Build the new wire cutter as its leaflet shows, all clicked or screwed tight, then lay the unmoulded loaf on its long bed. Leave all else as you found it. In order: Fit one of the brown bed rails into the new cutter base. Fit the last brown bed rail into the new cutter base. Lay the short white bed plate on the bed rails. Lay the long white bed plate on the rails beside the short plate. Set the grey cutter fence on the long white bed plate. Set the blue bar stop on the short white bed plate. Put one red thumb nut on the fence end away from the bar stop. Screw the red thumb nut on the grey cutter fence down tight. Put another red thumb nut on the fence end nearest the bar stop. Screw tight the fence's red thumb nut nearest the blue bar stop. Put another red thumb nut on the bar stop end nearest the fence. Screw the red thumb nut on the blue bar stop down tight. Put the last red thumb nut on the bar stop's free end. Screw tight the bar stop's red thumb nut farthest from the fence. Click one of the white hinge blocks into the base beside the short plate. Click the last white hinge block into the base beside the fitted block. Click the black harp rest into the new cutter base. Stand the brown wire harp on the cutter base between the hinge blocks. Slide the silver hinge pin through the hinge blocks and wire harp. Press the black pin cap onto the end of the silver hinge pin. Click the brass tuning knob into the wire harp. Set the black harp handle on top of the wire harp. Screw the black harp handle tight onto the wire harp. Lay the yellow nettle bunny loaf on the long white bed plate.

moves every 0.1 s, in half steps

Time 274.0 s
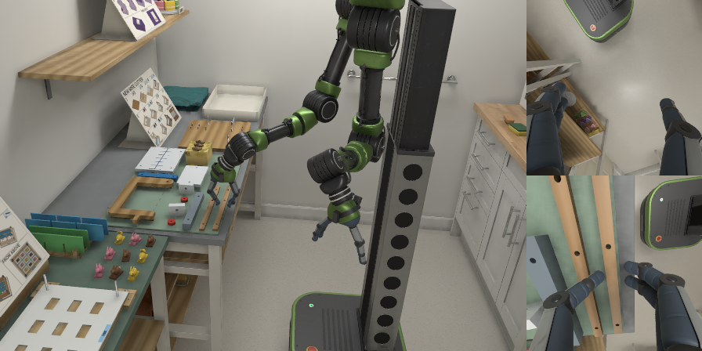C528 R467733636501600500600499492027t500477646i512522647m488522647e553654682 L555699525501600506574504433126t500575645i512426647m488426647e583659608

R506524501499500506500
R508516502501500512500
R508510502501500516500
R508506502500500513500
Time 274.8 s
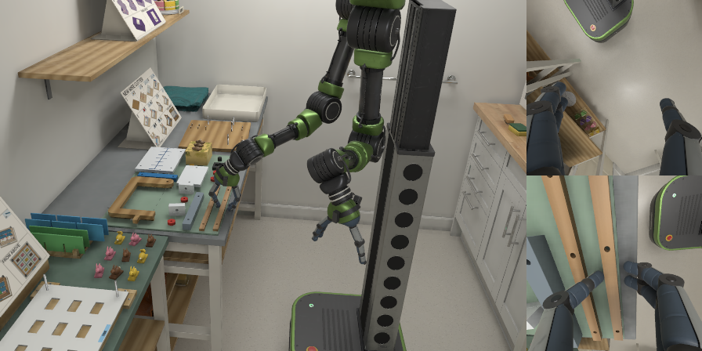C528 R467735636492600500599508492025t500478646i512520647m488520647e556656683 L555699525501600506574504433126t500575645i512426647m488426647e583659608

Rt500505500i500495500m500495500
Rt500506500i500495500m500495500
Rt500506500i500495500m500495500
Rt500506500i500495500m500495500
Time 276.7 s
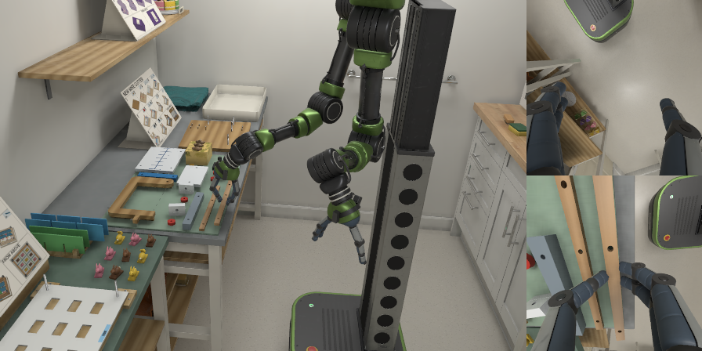C528 R467728637492600500599508492012t500484645i512513647m488513647e557656685 L555699525501600506574504433126t500575645i512426647m488426647e583659608

R448416527499494493500
R445420528500492491500t500515494i500487494m500487494
R456432524
R468448519500494496500
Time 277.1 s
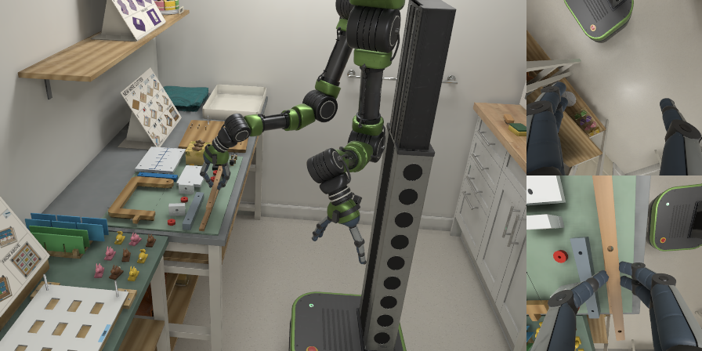C528 R458715641497600500600503495012t500484645i512513647m488513647e552654684 L555699525501600506574504433126t500575645i512426647m488426647e583659608

R482470513
R492484507
hold
hold
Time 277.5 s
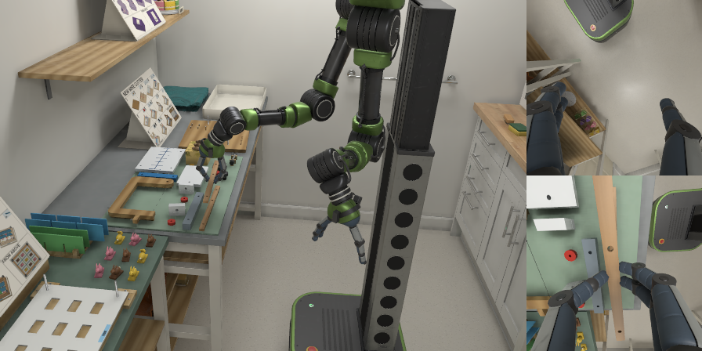C528 R456711642498600500600502497012t500484645i512513646m488513646e550654684 L555699525501600506574504433126t500575645i512426647m488426647e583659608

hold
hold
B501497500
B502491500
B504483500
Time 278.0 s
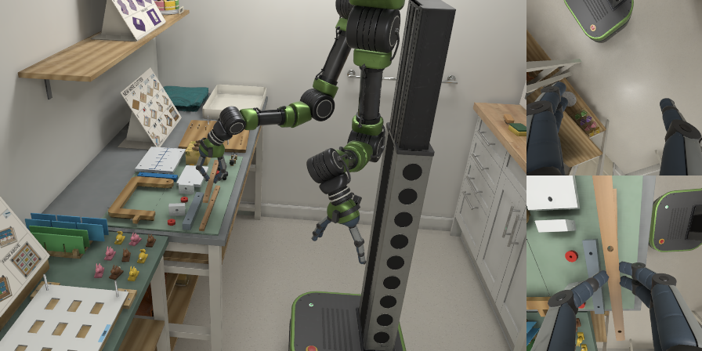C528 R455711643498600500600502497012t500484645i512513646m488513646e550654686 L555699526501600506574504433126t500575645i512426647m488426647e582659609

B506477500
B507470500
B508464499
B510459499
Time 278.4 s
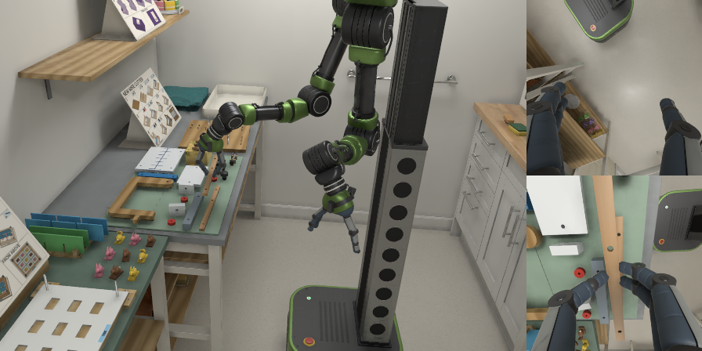C528 R453711657498600500600502497012t500484645i512513646m488513646e548654699 L552699539501600506574504433126t500575645i512426647m488426647e580658622

B511454500
R503498499 B512449500
B513445499
B514441499
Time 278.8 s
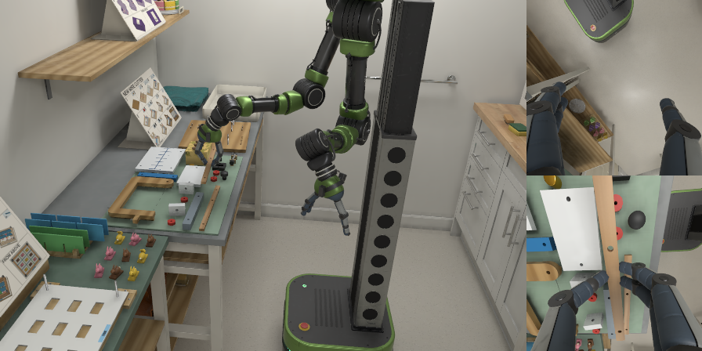C528 R449711679498600500600502497012t500484645i512513646m488513646e544654721 L548699561501600506574504433126t500575645i512426647m488426647e576659645

B515437499
B516434500
B516433500
B516432499
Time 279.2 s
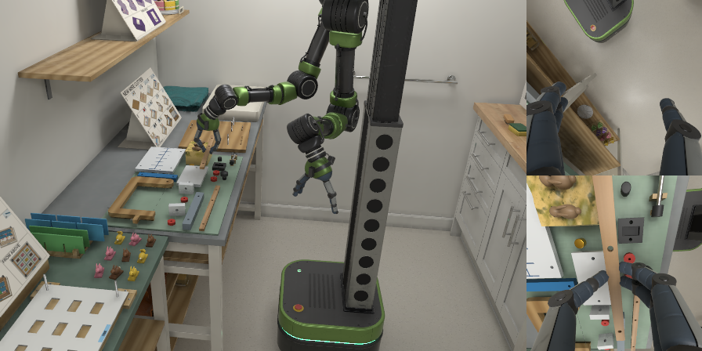C528 R444711708498600500600502497012t500484645i512513646m488513646e539654750 L543699591501600506574504433126t500575645i512426647m488426647e571659674

B516431499
B516430499
B516430499
B517432499
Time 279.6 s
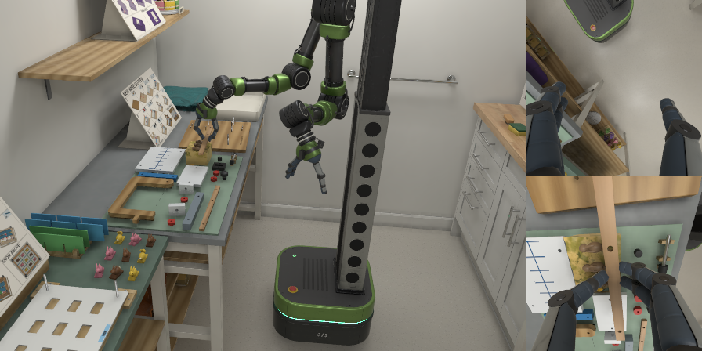C528 R440711740498600500600502496012t500484645i512513646m488513646e534654781 L538699622501600506574504433126t500575645i512426647m488426647e566659705

B516434500
B515437500
B514439499
B514443499
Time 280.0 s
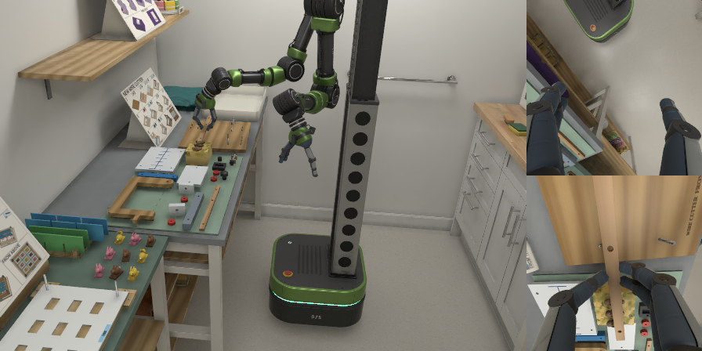C528 R435711769498600500600502496012t500484645i512513646m488513646e529654810 L533699651501600506574503432126t500575645i512426647m488426647e561659733

B513447500
B511452500
Rt500514495i500486494m500486494 B510457499
B509463499
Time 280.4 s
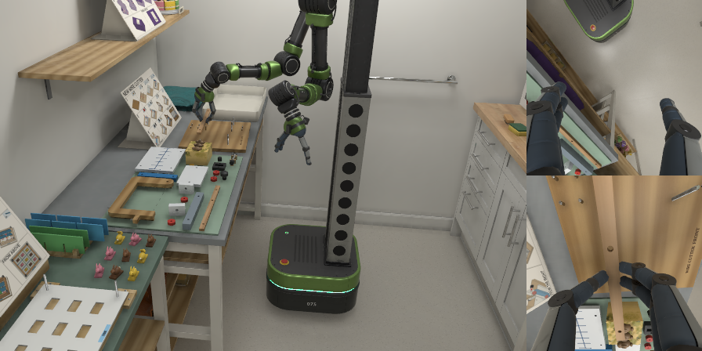C528 R431711791498600500600502496013t500484645i512513646m488513646e526654832 L529699673501600506574503432126t500575645i512426647m488426647e558659755

B508469500
B506475500
B504482500
B502488500
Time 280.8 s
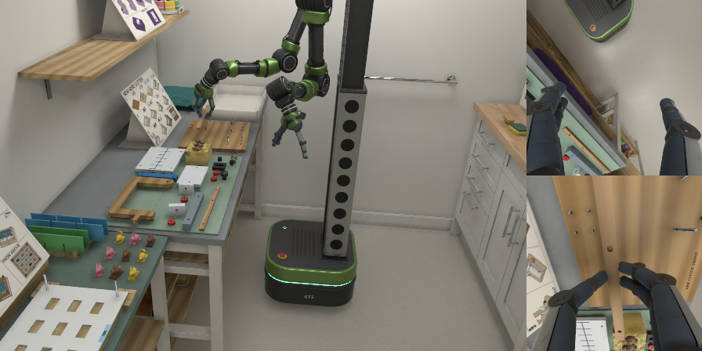C528 R429711803498600500600502496013t500483645i512513646m488513646e524654843 L527699685501600506573503432126t500575645i512426647m488426647e556659767

hold
hold
hold
hold
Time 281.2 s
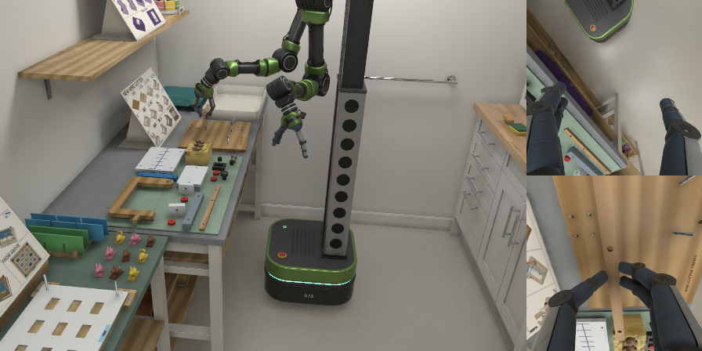C528 R429711804498600500600502496013t500483645i512513646m488513646e524654845 L527699686501600506574504432126t500575645i512426647m488426647e556659768

hold
hold
hold
hold
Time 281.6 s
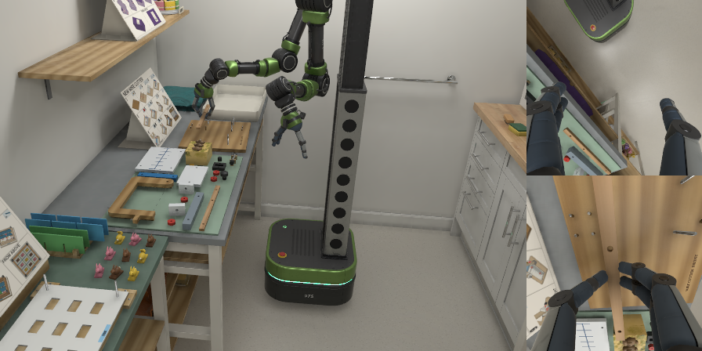C528 R429711804498600500600502496013t500483645i512513646m488513646e524654845 L527699686501600506573504432126t500575645i512426647m488426647e556659768

hold
hold
R503512499
R501524498500498500500
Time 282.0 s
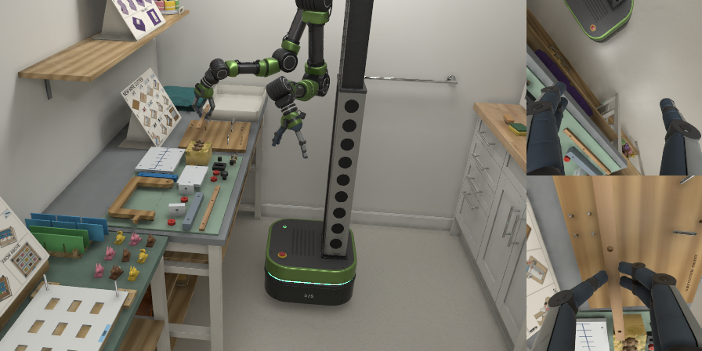C528 R429712804498600500600502496013t500483645i512513646m488513646e524654845 L527699686501600506574504432126t500575645i512426647m488426647e556659768

R501522498
R503512499
hold
hold
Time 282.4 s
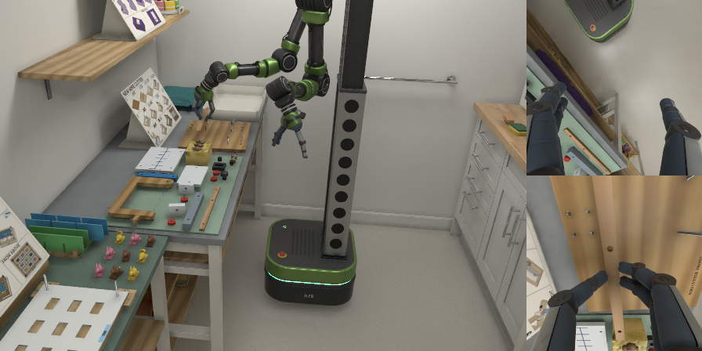C528 R429715803498600500600502497013t500483645i512513646m488513646e523654844 L527699686501600506574504432126t500575645i512426647m488426647e556659768

hold
hold
R504512505498502499500
R505526507
R504530509
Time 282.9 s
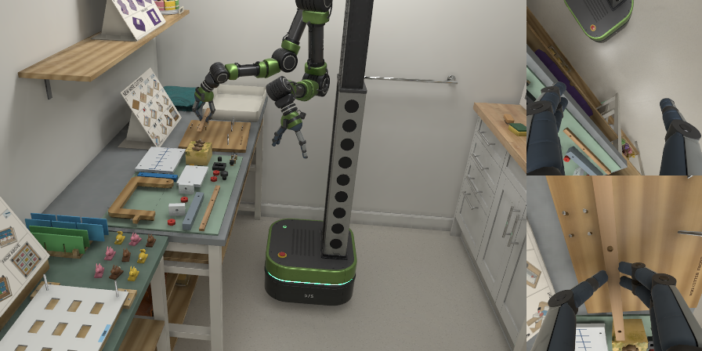C528 R430717803498600499600502496013t500483645i512513646m488513646e524654845 L527699686501600506574504432126t500575645i512426647m488426647e556659768

R503522506
R503516504
R504514502
hold
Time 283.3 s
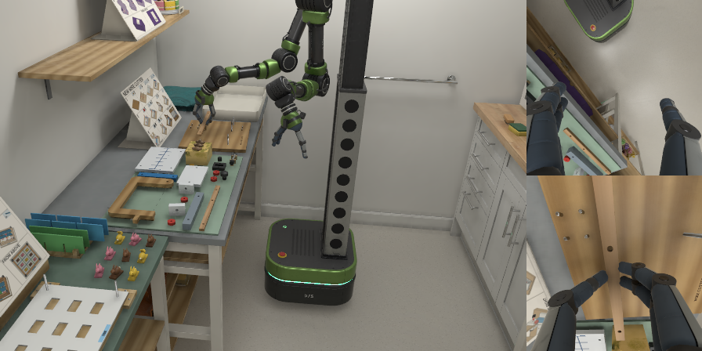C528 R430720804499600499600501496013t500483645i512513646m488513646e524654845 L527699686501600506574504432126t500575645i512426647m488426647e556659768

hold
R502500501
hold
hold
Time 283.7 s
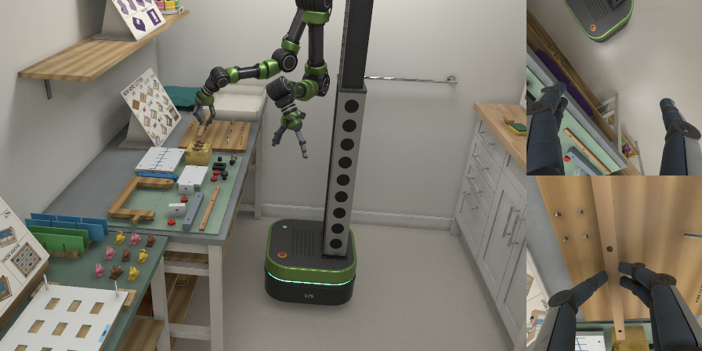C528 R430721804499600499600501496013t500483645i512513646m488513646e523654845 L527699686501600506574504432126t500575645i512426647m488426647e556659768

R502514501
R501526503
R501530503
R501524503
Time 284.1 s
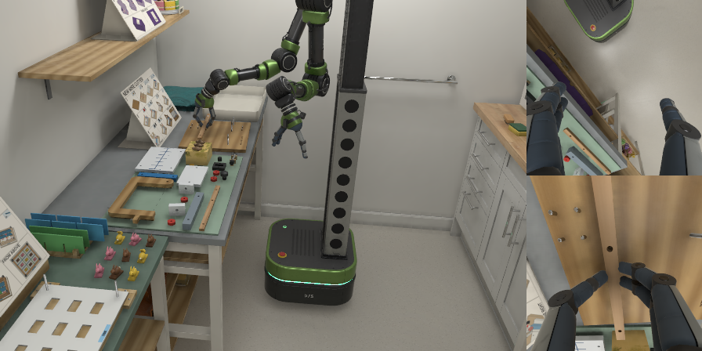C528 R430725804499600499600501496013t500483645i512513646m488513646e523654844 L527699686501600506574504432126t500575645i512426647m488426647e556659768

R502518501
R502514501
R502508501
R502504501
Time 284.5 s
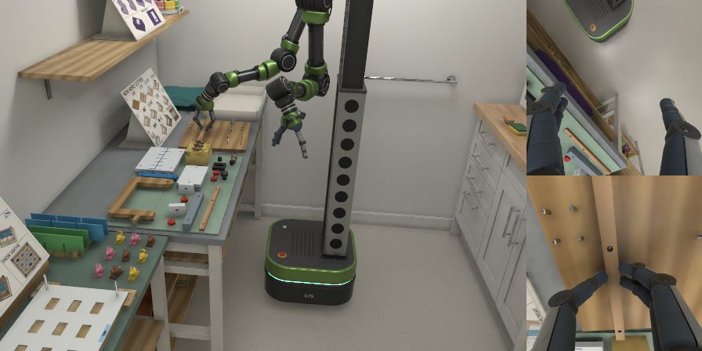C528 R430727804499600499600501496013t500483645i512513646m488513646e522653844 L527699686501600506574504432126t500575645i512426647m488426647e556659768

hold
hold
hold
R504508502
R504518502499500502500
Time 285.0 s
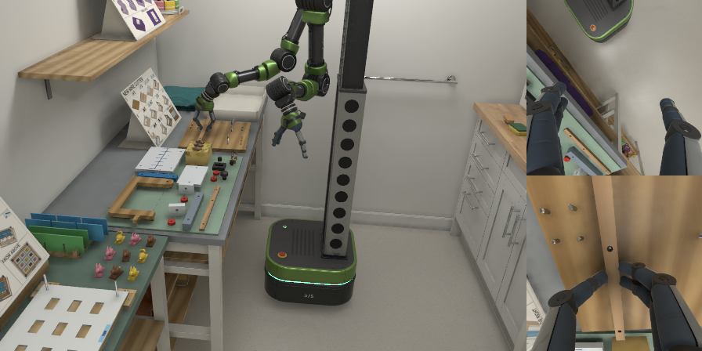C528 R430728804499600499600501496013t500483645i512513646m488513646e522653844 L527699686501600506574504432126t500575645i512426647m488426647e556659768

R504522502
R504518502
R504510502
hold
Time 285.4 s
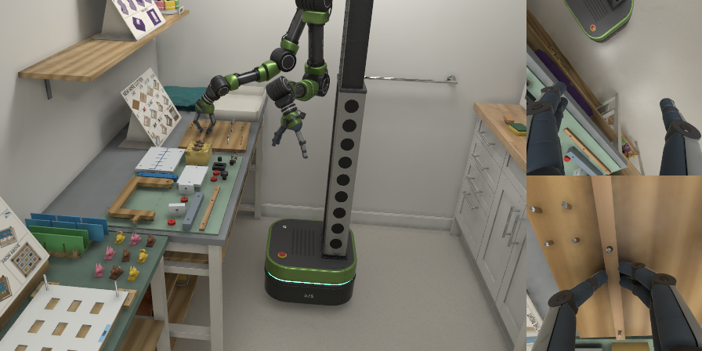C528 R430731804498600499600502496013t500483645i512513646m488513646e522653844 L527699686501600506574504432126t500575645i512426647m488426647e556659768

hold
hold
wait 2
Rt500507498i500493497m500493497
Rt500501500i500500501m500499500
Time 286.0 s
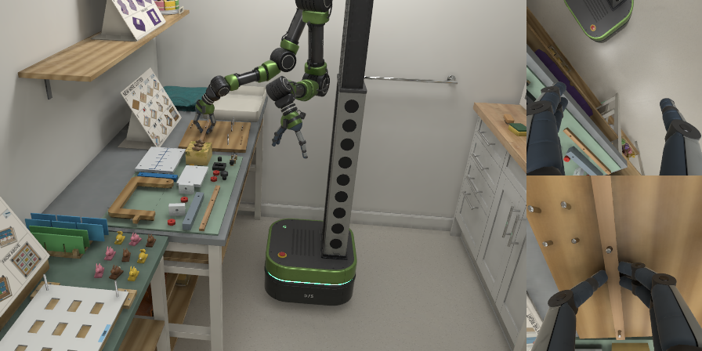C528 R430732804498600499600502496013t500483646i512513646m488513646e522653844 L527699686501600506574504432126t500575645i512426647m488426647e556659768

Rt500499500i500502500m500502500
R502500501t500498500i500503500m500503500
Rt500497500i500504500m500504500
Rt500495499i500507500m500506500
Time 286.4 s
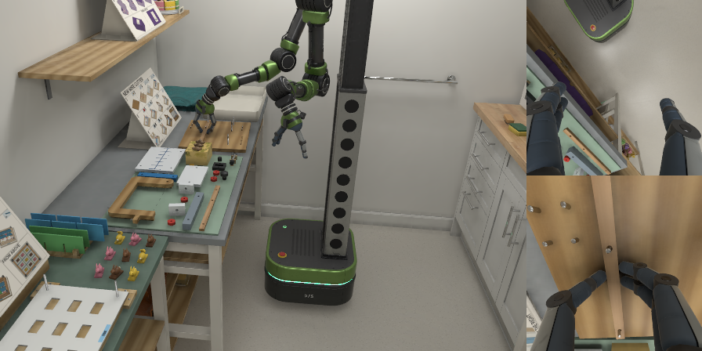C528 R430732804498600499600502496019t500480646i512516646m488516646e522653844 L527699686501600506574504432126t500575645i512426647m488426647e556659768

Rt500495499i500508500m500506500
Ri500508500m500506500
Rt500500501i500507501
Rt500501501m500504501
